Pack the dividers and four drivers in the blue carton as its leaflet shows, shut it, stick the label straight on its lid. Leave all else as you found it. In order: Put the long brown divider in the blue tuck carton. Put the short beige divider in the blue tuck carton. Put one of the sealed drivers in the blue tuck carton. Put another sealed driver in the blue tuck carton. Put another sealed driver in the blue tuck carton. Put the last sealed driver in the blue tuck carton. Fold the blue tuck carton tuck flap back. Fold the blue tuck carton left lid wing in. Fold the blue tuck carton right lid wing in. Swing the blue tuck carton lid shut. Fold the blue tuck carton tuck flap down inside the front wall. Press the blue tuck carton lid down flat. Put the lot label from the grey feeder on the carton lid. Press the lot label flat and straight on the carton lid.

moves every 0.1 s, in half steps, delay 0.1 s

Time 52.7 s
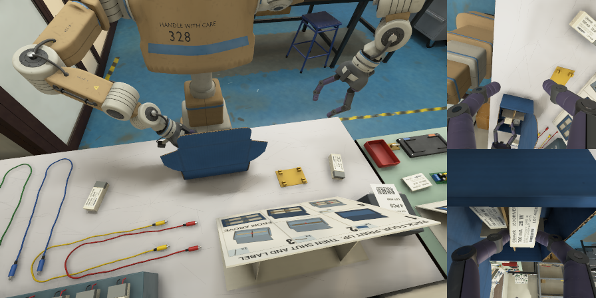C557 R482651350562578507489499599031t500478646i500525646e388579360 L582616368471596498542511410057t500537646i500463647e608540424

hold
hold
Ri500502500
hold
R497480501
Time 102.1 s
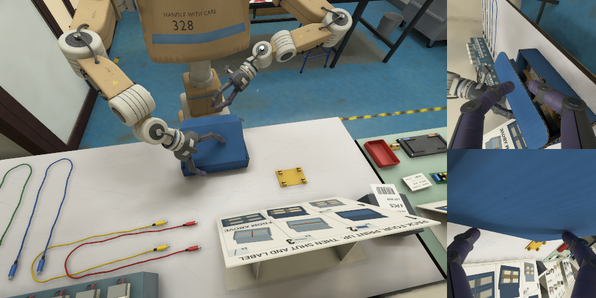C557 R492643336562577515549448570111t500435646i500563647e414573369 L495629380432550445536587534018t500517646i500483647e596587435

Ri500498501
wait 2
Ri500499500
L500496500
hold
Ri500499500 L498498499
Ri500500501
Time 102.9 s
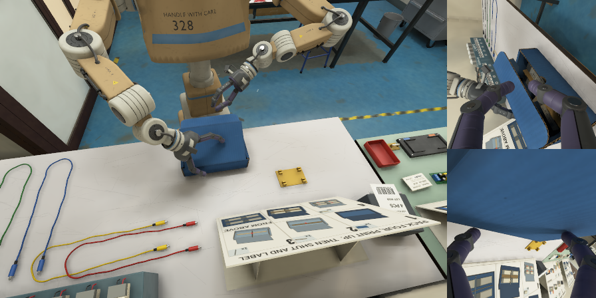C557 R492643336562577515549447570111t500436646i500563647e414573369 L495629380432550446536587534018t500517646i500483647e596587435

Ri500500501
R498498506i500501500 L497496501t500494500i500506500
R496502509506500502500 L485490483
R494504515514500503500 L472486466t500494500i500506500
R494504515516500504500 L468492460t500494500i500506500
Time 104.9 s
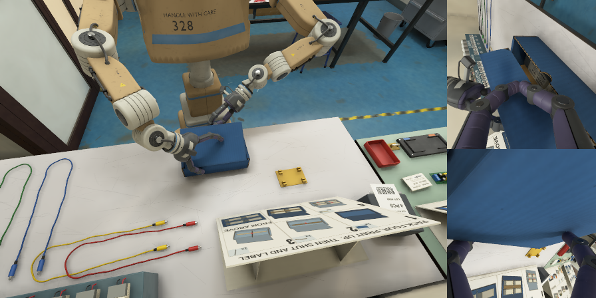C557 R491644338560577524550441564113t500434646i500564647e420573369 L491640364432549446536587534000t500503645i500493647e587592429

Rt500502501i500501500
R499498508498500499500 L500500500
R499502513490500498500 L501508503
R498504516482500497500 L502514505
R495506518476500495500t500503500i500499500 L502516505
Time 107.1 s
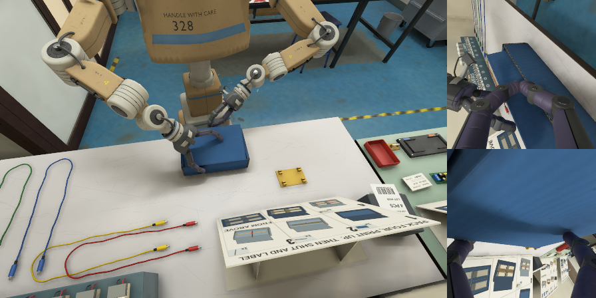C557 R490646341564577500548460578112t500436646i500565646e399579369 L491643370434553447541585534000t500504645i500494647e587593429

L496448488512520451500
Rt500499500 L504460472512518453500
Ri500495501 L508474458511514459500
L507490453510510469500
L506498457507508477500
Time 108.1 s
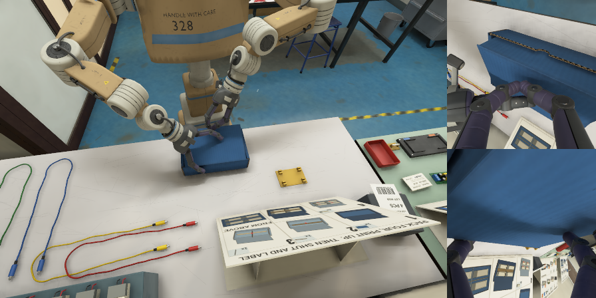C557 R490646341564577500547460578113t500435646i500565647e399579370 L492634359458584466580552531000t500504645i500494647e566564411

hold
hold
hold
R501496503500500500500
Ri500496500
hold
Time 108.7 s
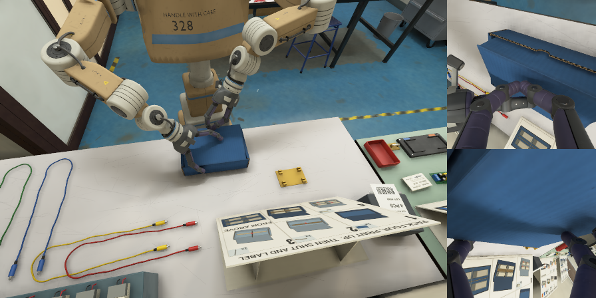C557 R490646341565576501547459578110t500435646i500562648e399579370 L492634359458584466580552531000t500504645i500494647e566564411

hold
Ri500500499 L500498504
Rt500491500i500510500 L499508508500504500500
Ri500513500 L498518512500506500500
Rt500494500i500510500 L499522513
R497494503 L500524511
R483472500497500501500 L500526511
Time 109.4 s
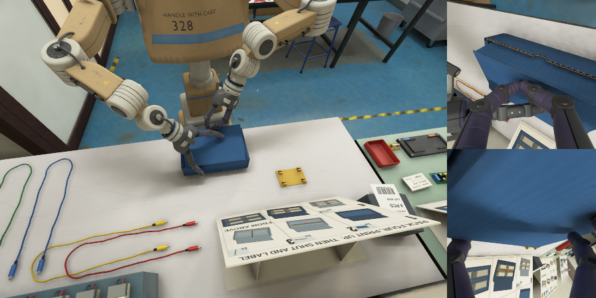C557 R490646341565576501547459578126t500426646i500573647e400579369 L491637360457584467581552528000t500504645i500493647e566566411

R467450498 L498524510
R462442498497500501500
R468450499
R483468500 L501498503
hold
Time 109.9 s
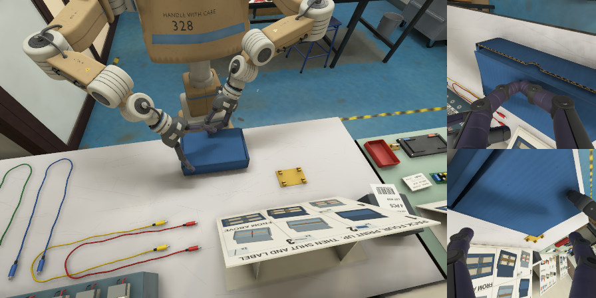C557 R483635340564577499548461579126t500426646i500573647e392574370 L491642362458584467581552528000t500504645i500493647e566569411

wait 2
L501498503
hold
R503496503
hold
R503496503
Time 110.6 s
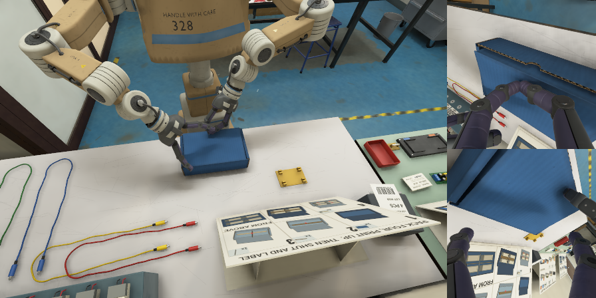C557 R483634340564577500548461579126t500426646i500573647e392573370 L491642361457584467581552528000t500504645i500493647e566569411

hold
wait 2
L501502503
L501506503
L500510504
L499510504
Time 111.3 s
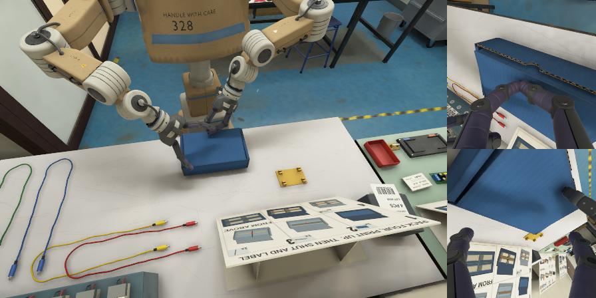C557 R483634340564577500548461579126t500426646i500573647e392573370 L491642361457584467581552528000t500504645i500493647e566570411

L499512504
L501510503
L501510503
L501510503
L501510503
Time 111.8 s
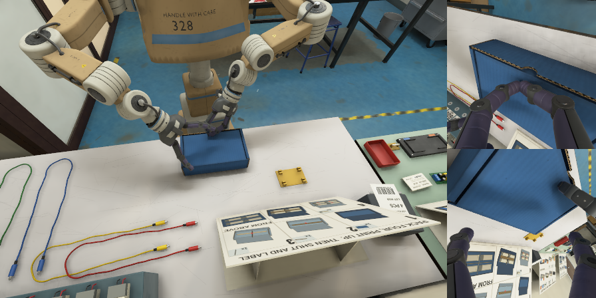C557 R483634340564577500548461579126t500426646i500573647e392573370 L491646362457584467581552528000t500504645i500493647e566572411

L500510504
hold
hold
hold
R501480503 L499480504t500491495i500522488
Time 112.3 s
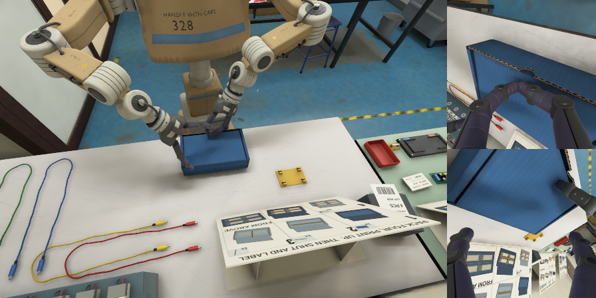C557 R483634340564577500548461579126t500426646i500573647e392573370 L491647362457584467581552528000t500502644i500492647e566573411

R501464503 L499452504t500502499i500509494
R501460503 L499438502t500513501i500493499
R500466504 L501444503t500516501i500486500e497462497
R502478505 L499464502
hold
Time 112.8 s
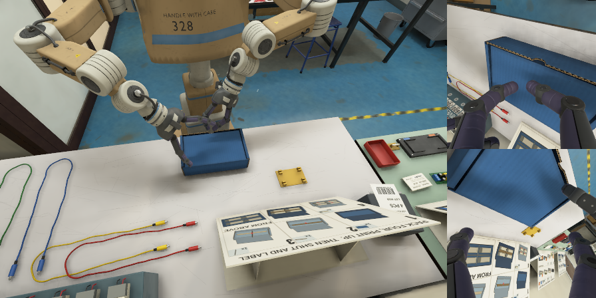C557 R483627340564577499548461579126t500426646i500573647e392570370 L491636362458584467581552528015t500517646i500485646e567566411

R501496503
hold
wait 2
L503498503
hold
L503496503
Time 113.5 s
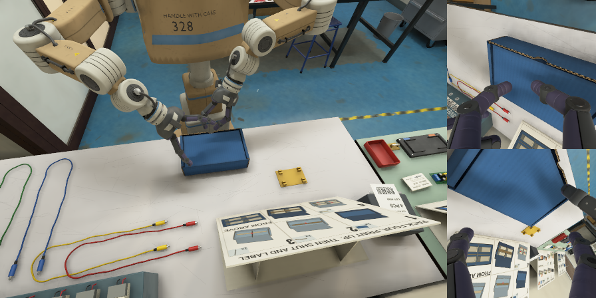C557 R483627340564577500548461579126t500426646i500573647e392569370 L491635362458584467581552529024t500521646i500480646e566565411

hold
hold
hold
B502501498
B509503493
B518505487
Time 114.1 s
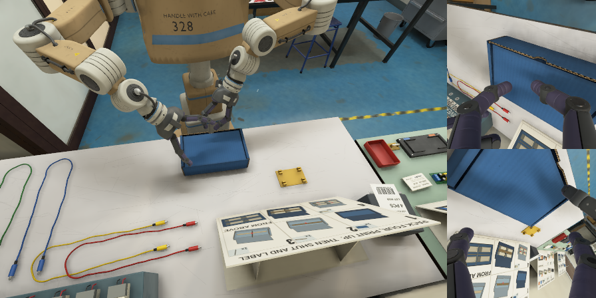C557 R483627340564577499548461579126t500426646i500573647e392569369 L491635362457584467581552528024t500521646i500480646e567565410

B527507481
B532509476
B534510475
B532509477
B528508480
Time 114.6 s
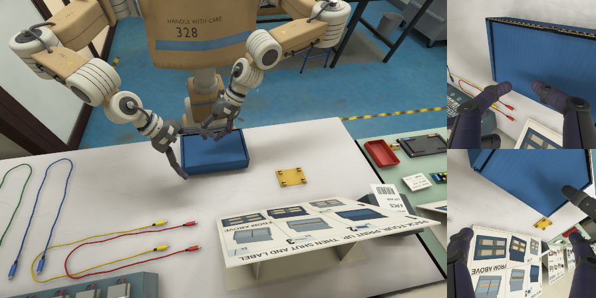C557 R482627326564577495553460575126t500426646i500573647e393569363 L491635348455584471583552523025t500521646i500479646e570565392

B520505485
B510503492
hold
hold
hold
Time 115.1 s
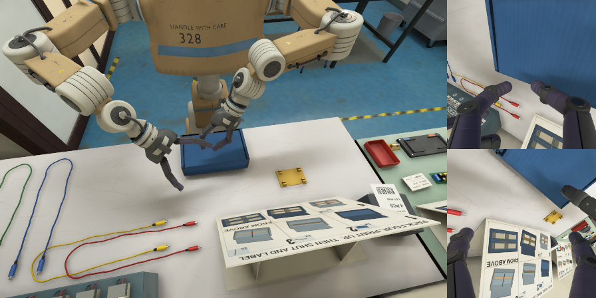C557 R480627319564577492556461573126t500426646i500573647e392569359 L490635340454584472583552519025t500521646i500479646e571565380

hold
hold
hold
hold
R491502522492484505500t500505500i500496500 L540500501496492505500
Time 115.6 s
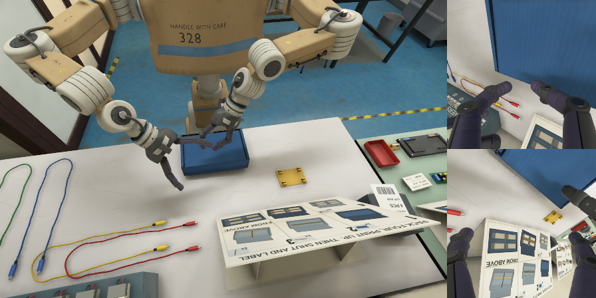C557 R480627319564577492556461573126t500426646i500573647e393569359 L491635340454584472583552519025t500521646i500479646e571565380

R482506542484466509500 L582502498490482509500
R479508554480454514500t500504500i500496500 L614502495487476512500
R477510560477450515500t500503500i500496500 L625502493486472514500
R474512563476448517500t500503500i500496500 L627504493485470516500e614532576
R470514566476446517500i500496500 L627504493485470518500e607528589
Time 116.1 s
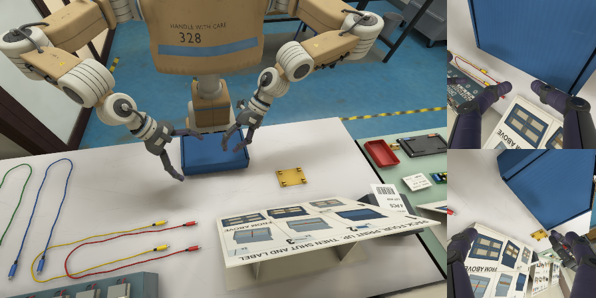C557 R476629329558581499535476590119t500432646i500568647e389567360 L511636338453578458576560527025t500521646i500479646e593570389

R471512564477446515500t500503499i500497499 L630500492485470518500
R474512561477450515500i500497499 L632498491483468517500
R479510548482460512500t500503500i500496500 L628500490483468515500
R484508535488470508500t500503500i500495500 L623504487483468517500
R490504520494484504500t500503500i500495500 L625506486483468517500
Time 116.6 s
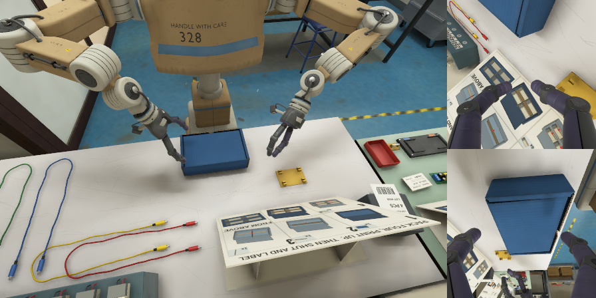C557 R468633345546589504494498600108t500437646i500562647e386563362 L545636335457564436556574536025t500521646i500479646e617577414

R495500509497494501500t500503500i500495500 L625504488483468517500e529508574
Rt500503500i500495500 L624502490483468517500
Rt500503500i500495500 L624500490483468517500
Rt500503500i500495500 L626502491483468517500
Rt500503500i500495500 L623504492483468515500
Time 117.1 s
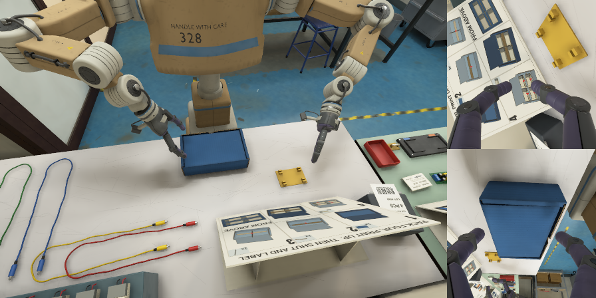C557 R467634347544590505486501599095t500442646i500554647e386563362 L579638331470548417533586538025t500521646i500479646e624579434

Rt500504500i500495500 L624504490483468515500
Rt500504500i500495500 L622502489483468515500
Rt500504500i500495500 L619502492483470515500
Rt500504500i500495500 L608502492484472513500e494518489
Rt500504500i500495500 L588502493487476510500
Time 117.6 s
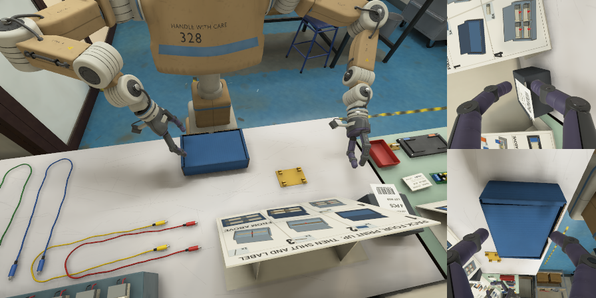C557 R467634347544590505486501599083t500448646i500547646e386563362 L613639328489532406510595531025t500521646i500479646e625583440

Rt500504500i500495500 L567498494491482507500
Rt500504500i500495500 L533498498494490504500
Rt500504500i500495500 L508496501
Rt500503500i500495500 L497498501500498500500
Rt500504500i500495500
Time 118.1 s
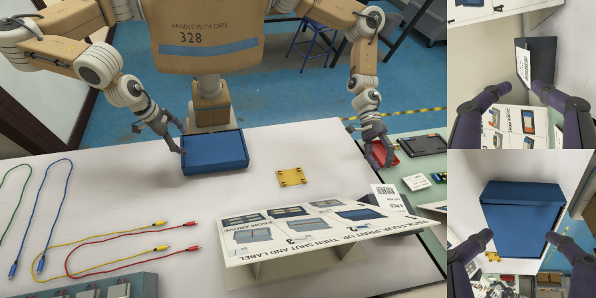C557 R467634347544590505486501599069t500454646i500540646e386563362 L628639326500525403500597525025t500521646i500479646e624586438

Rt500505500i500495500
Rt500505500i500495500
Rt500505500i500495500
R497498501t500505500i500495500 L495494502
R496498500t500505500i500495500 L494494500
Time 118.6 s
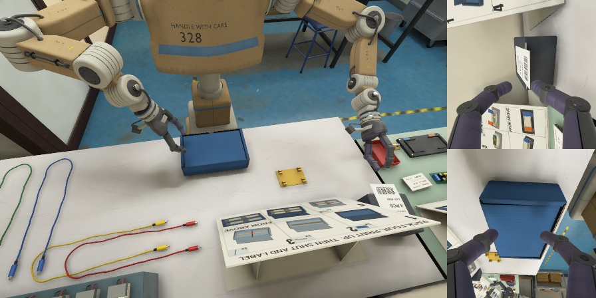C557 R467634347544590505486501599055t500461646i500533647e386563362 L628640326500525403500597525025t500521646i500479646e624586438

Rt500505500i500495500
Rt500505500i500495500 L496496500
Rt500505500i500495500
Rt500505500i500495500
Rt500505500i500495500
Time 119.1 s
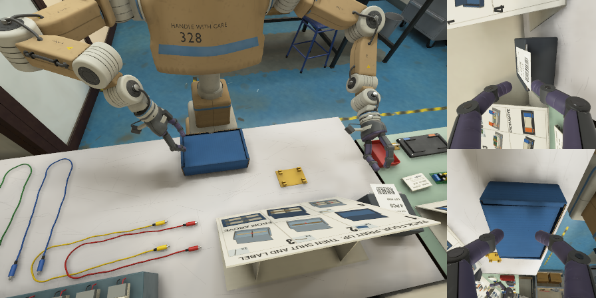C557 R467634347544590505486501599040t500469646i500525647e386563362 L627639326500525403500597525025t500521646i500479646e624586438

Rt500505500i500495500
Rt500505500i500495500
Rt500505500i500495500
Rt500504500i500495500
Rt500504500i500495500
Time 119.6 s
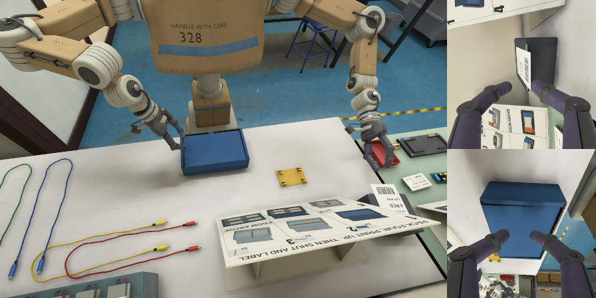C557 R467634347544590505486501599025t500477646i500518647e386563362 L627639326500525403500597525025t500521646i500479646e624586438

Rt500504500i500495500
Rt500504500i500495500
Rt500504500i500496500
Rt500504500
Rt500504500
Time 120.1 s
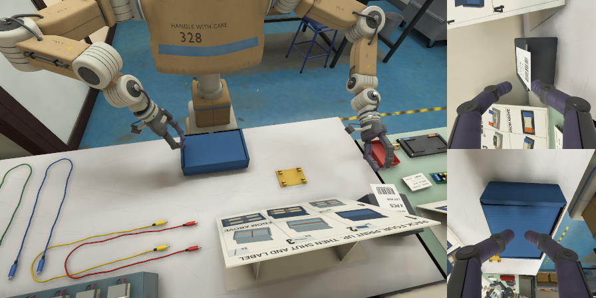C557 R467634347544590505486501599012t500483646i500511647e386563362 L627639326500525403500597525025t500521646i500479646e624586438

Rt500504500
Rt500501500i500497499 L498498499
Rt500503500i500499500 L496516481
Rt500504499i500494498 L495534462500498500500
R497498501t500502500i500501500 L495532451
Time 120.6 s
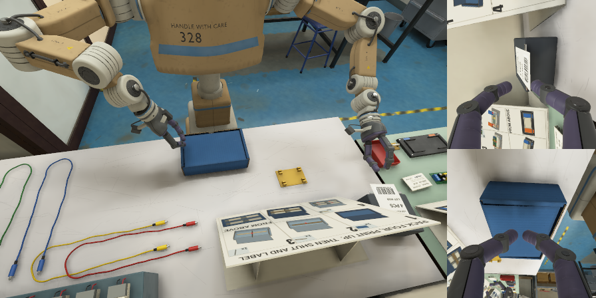C557 R467634347544590505486501599005t500487646i500509646e386563362 L627641324500525403500597525025t500521646i500479646e623587436

L495518451
L499506459
L500498466
L500496478
hold
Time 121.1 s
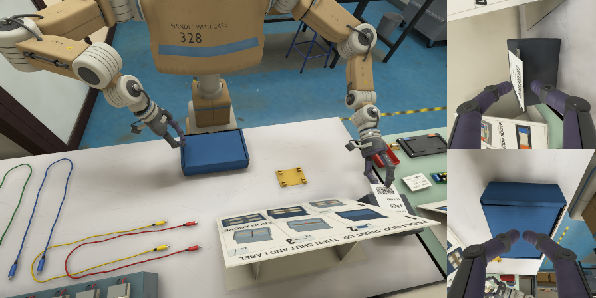C557 R467634347544590505486501599003t500490646i500509646e386563362 L627646313501525403500597525025t500521646i500479646e617594425

hold
hold
Lt500495500i500504500
hold
Lt500495500i500504500
Lt500495500i500504500
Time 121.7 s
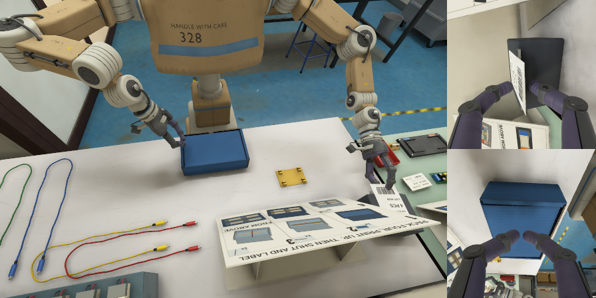C557 R467634347544590505486501599003t500489646i500510646e386563362 L627646311501525403500597525018t500517646i500482646e616594424

Lt500495500i500504500
Lt500495500i500504500
Lt500495500i500505500
Lt500495500i500505500
Lt500495500i500505500
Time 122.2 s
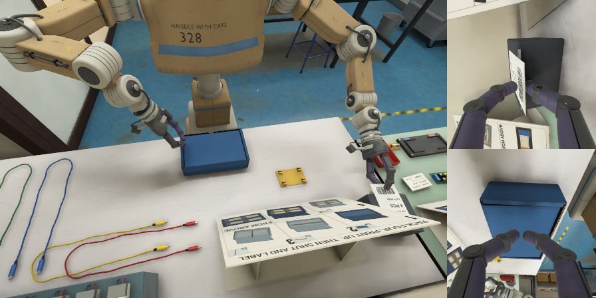C557 R467634347544590505486501599003t500489646i500510646e386563362 L627646311501525403500597525005t500510646i500488646e616594424

Li500505500
Li500502500
Lt500491496i500513494
Lt500482489i500527484
Lt500475483i500537474
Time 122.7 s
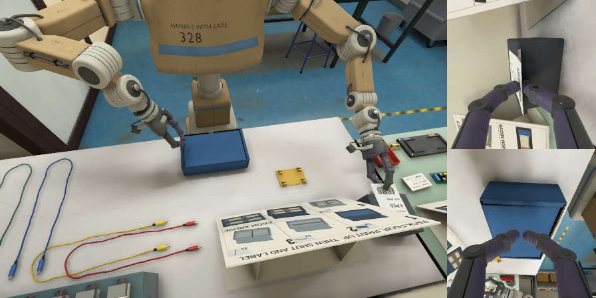C557 R467634347544590505486501599003t500489646i500510646e386563362 L627646312501525403500597525000t500505646i500492647e616594424

Li500536475
L499494504
L497484507t500477485i500536475
L496472509
L497462514
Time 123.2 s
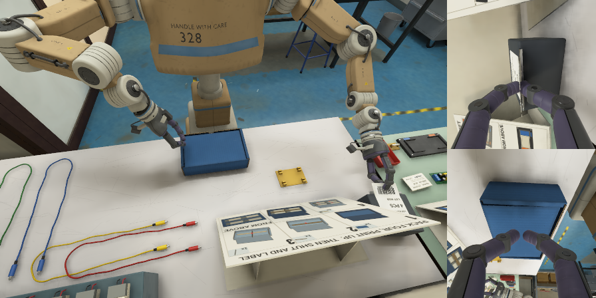C557 R467634347544590505486501599003t500489646i500510646e386563362 L627645311501525403500597525000t500503645i500493646e617594424

L497454514
L498446521
L499442532
L488434542500504500500
L469436548500510500500
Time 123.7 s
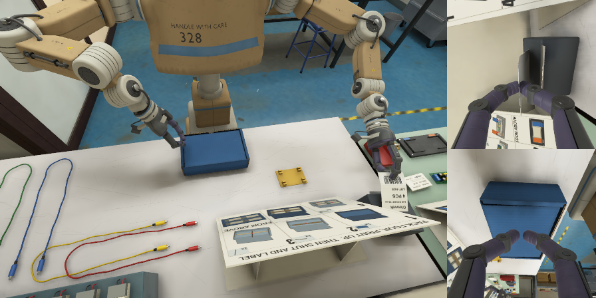C557 R467634347544590505486501599003t500489646i500510646e386563362 L627634316501525403500597525000t500503645i500493646e622586432

L435458541500522500500e513468533
L401482535500534500500e506482517
L381496529498540499500e501496503
L375502529498542499500
L378500526499542502500
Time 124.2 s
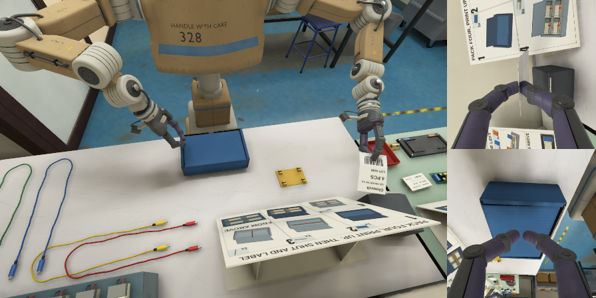C557 R467634347544590505486501599003t500489646i500510646e386563362 L608626326481526405506597525000t500503645i500493646e626578441

L378502526500542500500
L380502527500542500500
L376502527500544500500
L378502528500544500500
L383500530500544500500
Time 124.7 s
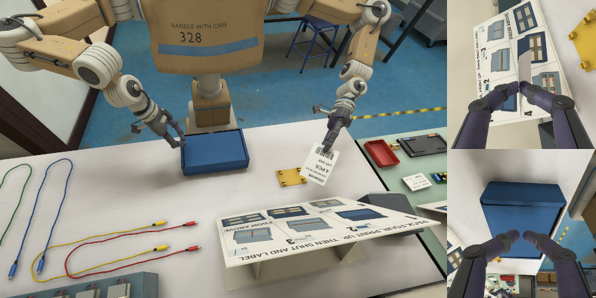C557 R467634347544590505486501599003t500489646i500510646e386563362 L576627333448525418514597521000t500503645i500493646e625580438

L379500530500544500500e486508452
L380500527500542500500e482506442
L379502524500542500500
L375504525500542500500
L378504526500540500500
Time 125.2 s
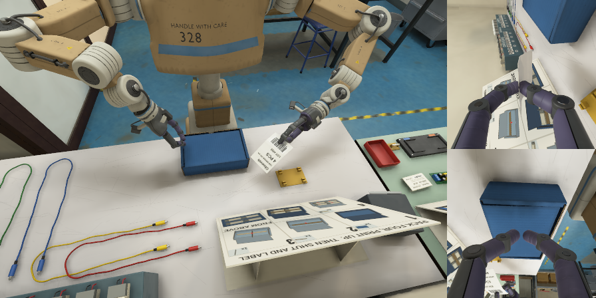C557 R467634347544590505486501599003t500489646i500510646e386563362 L544628340422525443521597514000t500503645i500493646e621583426

L378502526500540500500
L378502526501540498500
L384502524501538498500e441506419
L404502521500530500500e445502432
L429500518500522500500e457502451
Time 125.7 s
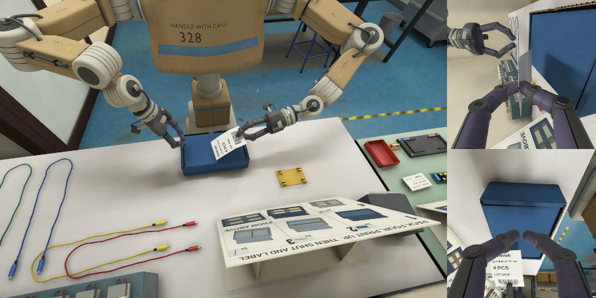C557 R467634347544590505486501599003t500489646i500510646e386563362 L512630347407525474524597506000t500503645i500493646e609587407

L459498512500512500500e473506475
Le487502489
hold
hold
hold
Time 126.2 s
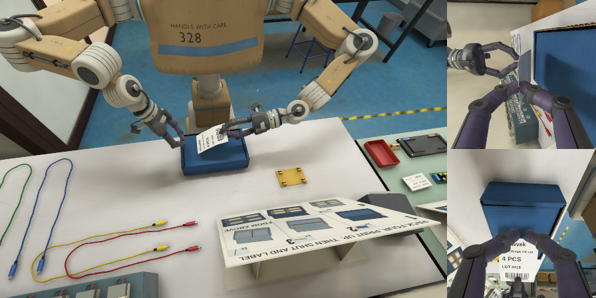C557 R467634347544590505486501599003t500489646i500510646e386563362 L502630349404525484525597503000t500503645i500493646e603587401

hold
L501498503
L503498503
hold
hold
Lt500478486i500537474
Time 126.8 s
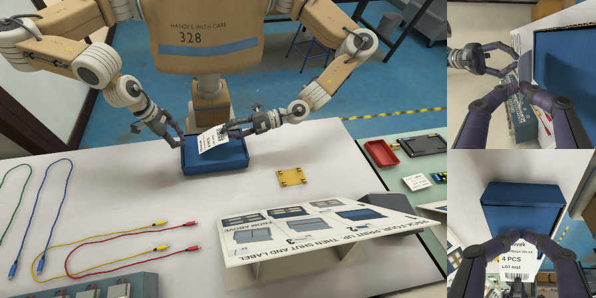C557 R467634347544590505486501599003t500489646i500510646e386563362 L502630349404525484525597504000t500503645i500493646e604587401

hold
R509500504 L499504504498500499500
R529508507497500501500 L497520507493502497500
R545516511496500500500 L499532508491502495500
R553520512494500500500 L502530505495500492500
R551520511494500500500 L503524503501500481500
R548522510494500498500 L503524503504498467500
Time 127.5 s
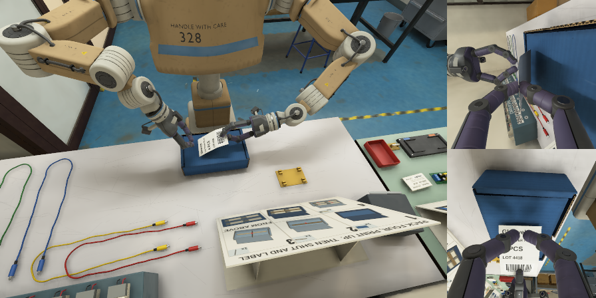C557 R475637348544590503486503599003t500489646i500510646e393565359 L502636350405528484528596499000t500503645i500493646e603589401

R538524508496500499500 L504522501504498461500
R524526505 L504518501506498464500
R514524503 L502510501504498472500
R504520500e511508498 L499504502
R499514502 L501500503500500494500
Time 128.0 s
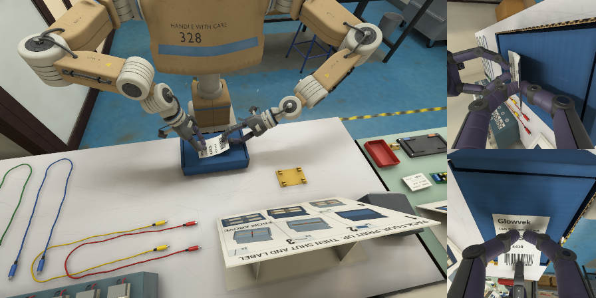C557 R484644349544590501486506599003t500489646i500510646e401570357 L504642350417553484553584503000t500503645i500493646e600580396

R499508504
Ri500501501
hold
Rt500503499i500496499
R497510503t500506498i500491497 L499496502
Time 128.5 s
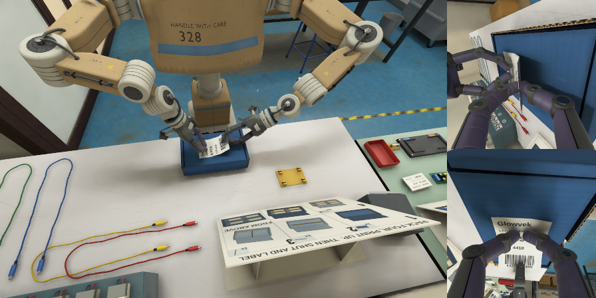C557 R484645349545589501486506599003t500490645i500509646e401570357 L504643350418556484556583503000t500503645i500493646e600579395

R497514501t500507497i500490496
R496518505
R495522507t500503499i500496498
R495522507i500495498
Rt500505499i500493497
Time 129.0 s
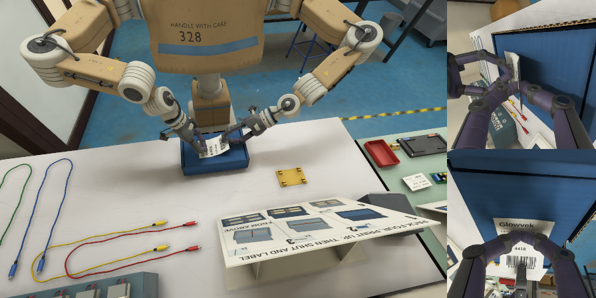C557 R484646348545589500486507599000t500493643i500505644e401571357 L504643350418555484556583503000t500503645i500493646e600579395

Rt500508498i500488495
Rt500509497i500487494
Rt500509497
R495524509i500488495 L497494501502500494500t500487493i500522487
R495526509t500508498 L491486501503500482500t500499499i500502499
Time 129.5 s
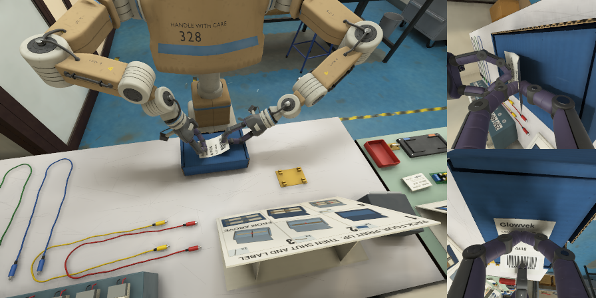C557 R484646348546589500486507599000t500493643i500505644e401571357 L504643350418555484556583503000t500503645i500493646e600579395

L487478499505498470500t500502500i500498500
L483476500506498464500t500504500i500496500
L483474500506498462500t500509500i500493500
Rt500507498i500489495 L483474500506498462500t500511501
Ri500489496 L485476499506498464500t500510501i500496501e425430467
